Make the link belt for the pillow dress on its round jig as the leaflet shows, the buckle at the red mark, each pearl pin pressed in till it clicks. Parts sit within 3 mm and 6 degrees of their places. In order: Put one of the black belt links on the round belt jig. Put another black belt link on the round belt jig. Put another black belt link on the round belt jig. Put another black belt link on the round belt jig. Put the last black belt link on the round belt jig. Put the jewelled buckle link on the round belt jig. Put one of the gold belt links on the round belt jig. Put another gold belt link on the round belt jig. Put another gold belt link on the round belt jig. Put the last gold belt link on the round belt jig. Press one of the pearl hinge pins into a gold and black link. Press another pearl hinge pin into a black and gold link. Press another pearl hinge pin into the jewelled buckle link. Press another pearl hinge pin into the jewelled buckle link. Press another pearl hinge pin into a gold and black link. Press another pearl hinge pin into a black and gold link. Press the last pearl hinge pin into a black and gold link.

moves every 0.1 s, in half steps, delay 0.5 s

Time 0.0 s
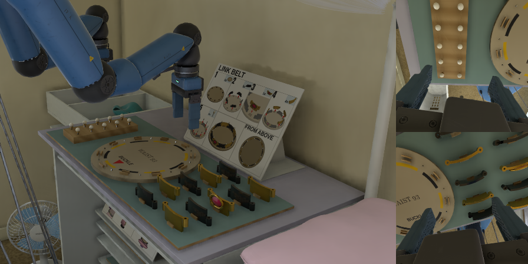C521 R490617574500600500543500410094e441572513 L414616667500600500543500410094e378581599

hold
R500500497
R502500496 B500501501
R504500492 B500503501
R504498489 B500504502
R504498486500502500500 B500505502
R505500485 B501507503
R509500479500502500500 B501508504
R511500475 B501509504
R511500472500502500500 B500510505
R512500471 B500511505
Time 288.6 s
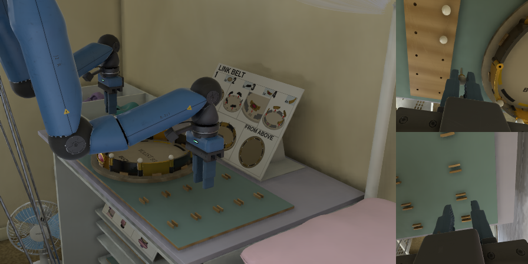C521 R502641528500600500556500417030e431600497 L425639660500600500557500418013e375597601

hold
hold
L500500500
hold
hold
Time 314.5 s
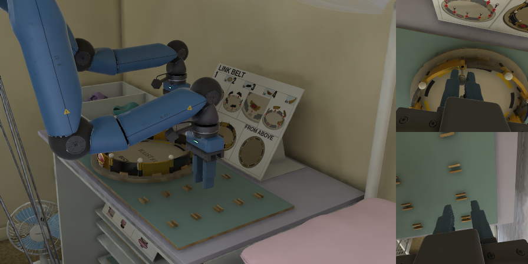C521 R502641528500600500556500417030e431600497 L481640647500600500557500418013e410578609

L500504500
L500506500
L499508498
L499508498
L499510498
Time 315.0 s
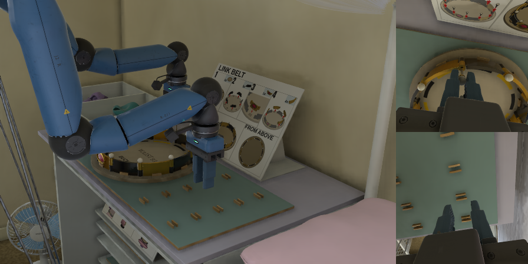C521 R502641528500600500556500417030e431600497 L481642647500600500557500418013e411578609

L500510500
L500508500
L500508500
L500508500
L500506500
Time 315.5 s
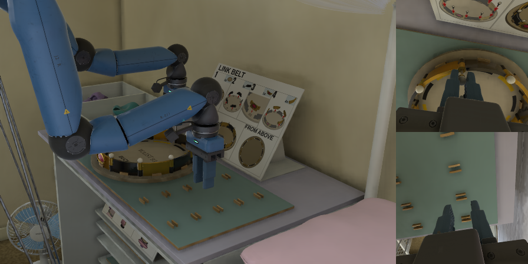C521 R502641528500600500556500417030e431600497 L481644647500600500557500418013e411578609

hold
hold
hold
L500504500
L500510500
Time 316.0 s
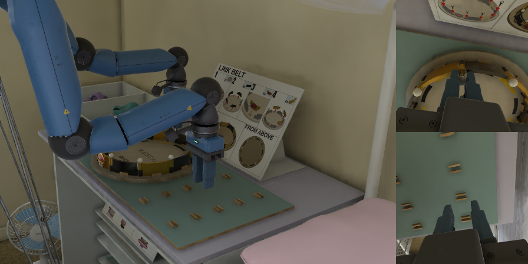C521 R502641528500600500556501417030e431600497 L481646647500600500557500418013e411578609

L500510500
L498510501
L498512501
L499514498
L499514498
L499512498
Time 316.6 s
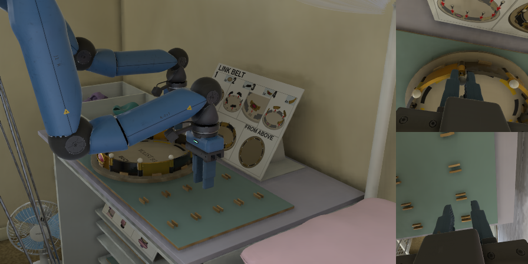C521 R502641528500600500556501417030e431599497 L481647647500600500557500418013e411578610

L497512500
L497512500
L499512498
L499512498
L499512498
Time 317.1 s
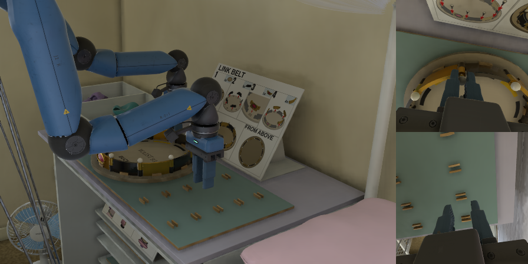C521 R502641528500600500556500417030e431600497 L481648647500600500557500418013e411577610

L499512498
L497512500
L497516500
hold
L497518500
